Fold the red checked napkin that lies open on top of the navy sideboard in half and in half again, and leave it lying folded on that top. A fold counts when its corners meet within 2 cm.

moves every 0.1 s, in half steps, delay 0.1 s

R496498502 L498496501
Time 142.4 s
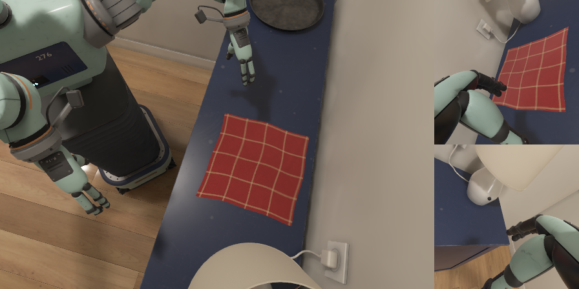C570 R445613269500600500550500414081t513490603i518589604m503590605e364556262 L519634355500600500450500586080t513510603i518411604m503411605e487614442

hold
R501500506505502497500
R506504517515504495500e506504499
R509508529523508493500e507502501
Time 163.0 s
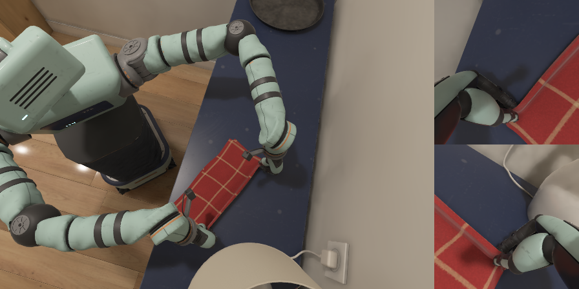C570 R500676247503598518579509439000t513535604i518546606m503545604e405638251 L543676297471592527433461563000t511464604i518455606m503453604e518622372

R501496497t499480501i500517499 L501496497t501521500i499483499m501486501
R502494499t500491500i500507500m500507500 L501492497t500510500i500493500m500494500
R499478507500498500500t500498500 L496478495500504500500t500502500m500498500
R496462515499490498500i500499500 L489462492497512499500
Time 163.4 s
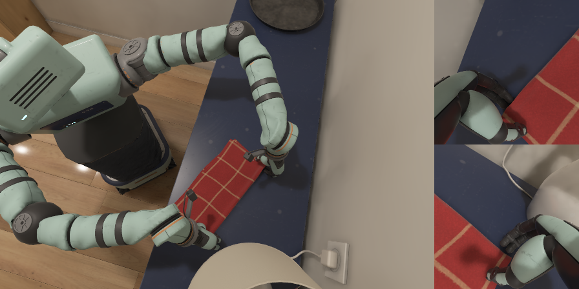C570 R501675247503598518579509439036t512515605i517564605m504563605e406638252 L543675296471592527433461563035t513485604i518437605m504437605e518621371

R496458529494470496500 L481458487490530498500i500501500
R497462544488452494500e496492497 L471462481486548498500
R496470562486440493500 L463468473482560500500
R496476575483434493500 L455474466479564499500
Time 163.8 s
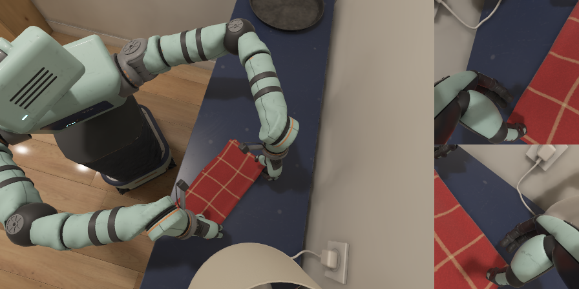C570 R501667254501599512592503462035t513516605i517562605m503563605e405635251 L539668292480594526453467582034t513484604i518437605m504437605e518620372

R496482584483432493500 L450482460479566499500
R496488588483430493500 L449488458479568499500
R496496588486432493500 L449494458479568499500
R496502584486432493500 L450500460479566499500
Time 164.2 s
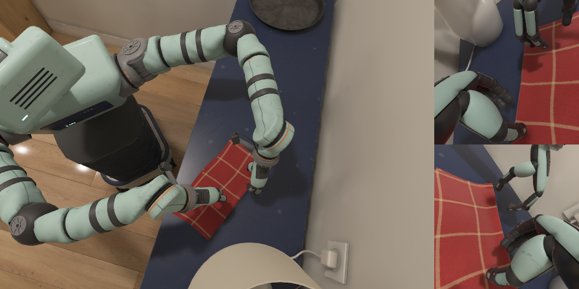C570 R501665272504600500599496513035t513516605i517562605m503563605e406637252 L529665283493598518499482598034t513484604i518437605m504437605e518620370

R495506573486436493500 L457506465480562501500
R495508560486442493500 L463508473482558500500
R497508544488450494500 L473508482484550499500
R497508530489456496500 L481508489487544500500e497502475
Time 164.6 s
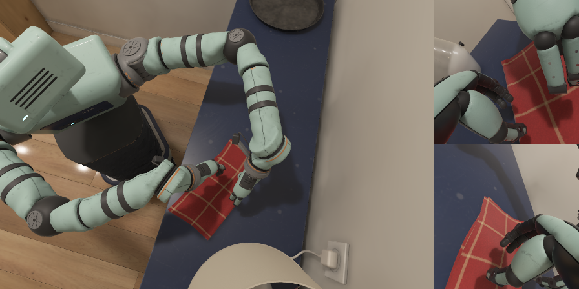C570 R501667286510599492582496557035t513516605i517562605m503563605e410642256 L521667276500600506544495590034t513484604i518437605m504437605e518622365

R495510518492466497500 L488508493489534501500e498500477
R494508512495474498500 L491506495493524499500e499504480
R496504506497486499500 L496504500497514499500
L496500502
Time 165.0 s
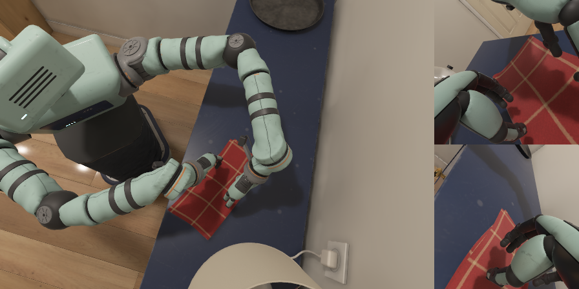C570 R501669290514598490566498575035t513516605i517562605m503563605e412644260 L519669274500600499563500578034t513484604i518437605m504437605e518622362

hold
hold
R496508495499498498500 L496510497499498498500
R495522489 L497524493499496498500
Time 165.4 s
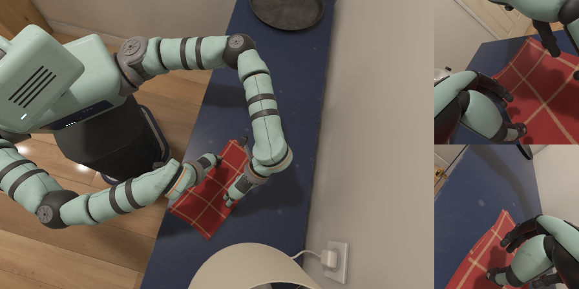C570 R501670290515598489566498575035t513516605i517562605m503563605e412645260 L519670274500600499564500577034t513484604i518437605m504437605e518622361

R495530489500498500500 L498530492500496500500
R497528493500496500500 L499528494500496500500
R496522497499496498500 L496522497
R496514500 L496516500499498498500
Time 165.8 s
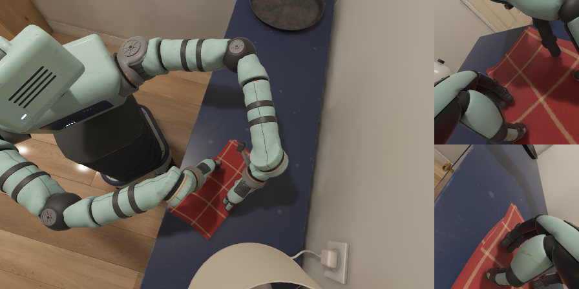C570 R501676288515598490564498577035t513516605i517562605m503563605e411649259 L520677272501600499562500579034t513484604i518437605m504437605e518624360

R496506500
hold
Rt501500500
hold
Rt501503500i500498500m500497500 Lt500498500i500502500m500502500
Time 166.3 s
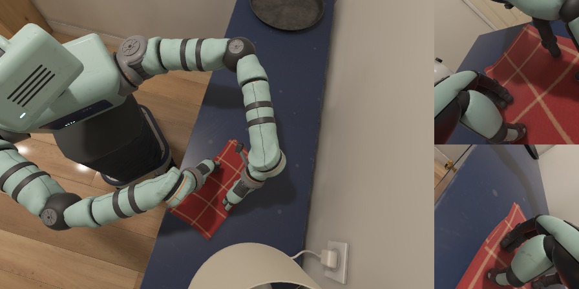C570 R500678288516598489564498577034t512516604i517563605m503563605e411651259 L519678272501600499561500579034t513484604i518438605m504437605e518624360

Rt501505500i500496500m500495500 Lt500496500i500504500m500504500
Rm500495500 Li500504500m500504500
Rt501505500i500496500m500495500 L499500503t500496500i500504500m500504500
R500500500502498499500t501505500i500496500m500495500 L499500503500500500500t500496500i500504500m500504500
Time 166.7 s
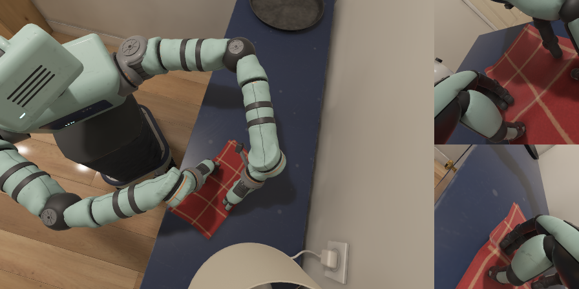C570 R500678288516598489564498577027t512519604i517559605m503558605e411651259 L519678272501600499561500579028t513482604i518441605m504441605e518624359

Ri500496500m500495500 Lt500496500i500504500m500504500
Rt501505500i500496500m500495500 Lt500496500i500504500m500504500
R498502501502500499500t501505500i500496500m500495500 Lt500496500i500504500m500504500
Rt501505500i500496500m500495500 L500498500t500496500i500504500m500504500
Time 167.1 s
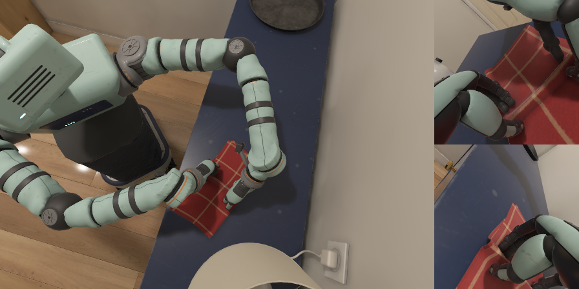C570 R501678288516598490563497578018t512523605i517555605m503552605e411651259 L519678272501600499561500579019t512478604i518446605m504446605e518624360

R497500499501500497500t501505500i500496500m500495500 Lt500496500i500504500m500504500
Rt501506500i501496500m500495500 L498500501t500496500i500504500m500504500
R498502501502500499500t501506500i501495500m500495500 Lt500496500i500504500m500504500
Rt501506500i500495500m500495500 Lt500495500i500504500m500504500
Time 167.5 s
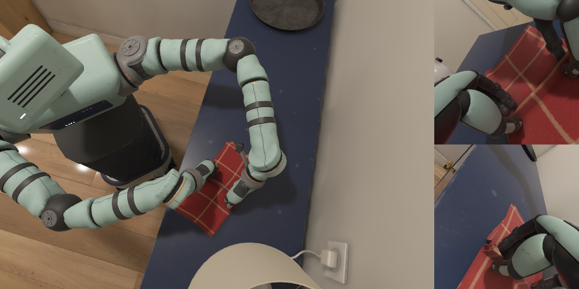C570 R501678287518598491563496578007t512529605i518550605m503546606e411651258 L519678272501600499561500579011t512474604i518450605m504451605e518624360

Rt501506500i500495500m500494500 Lt500495500i500505500m500505500
Rt501506499i500495500m500494499 Lt500495500i500505500m500505500
Rt501507500i500494500 Lt500495500i500505500m500505500
Rt501503499i500493499m500497499 Lt500494500i500506499m500505500
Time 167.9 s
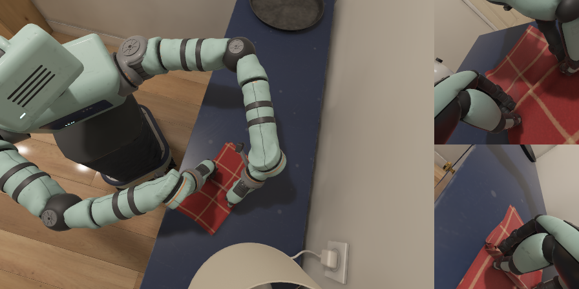C570 R501677288518598492563495578001t511531606i518546606m503542607e411651258 L519677272501600499561500579001t513470605i518455606m504456605e518624360

Rt503521492i499488495m501491496 Lt500494500i500506499m500505500
Rt506536481i497478489m502485492 Lt500490497i499507498m500503498
R497502499t509547469i496472482m503481488 Lt502473488i497519492m501510495
Lt505459475i496528484m501515491
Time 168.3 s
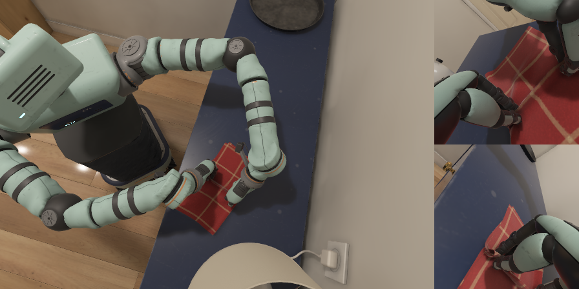C570 R501677288518598492563495578000t511531606i518542605m503542607e411652259 L519677272501600499561500579000t513469606i518457606m504458606e518624360

Lt506456471i496530481m500517490
R496492502m503481488 L498492501t506455470
R496474502 L500472500
R498454501t509544473i497476485m503482489 L498446501503500496500
